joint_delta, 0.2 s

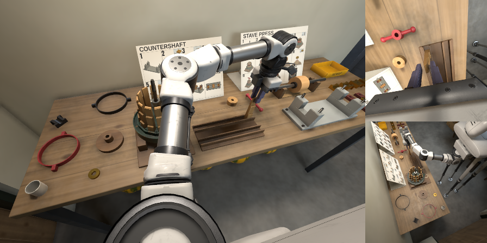R joints 11 103 93 73 77 91 7, 650 -456 978, 0 0 -100, -100 1 0, 22. Torso joints 628. Base. Camera 245 -21 1416, 63 -17 -76, -26 -96 0

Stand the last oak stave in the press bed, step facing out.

R500500500500500499500478 B500500500
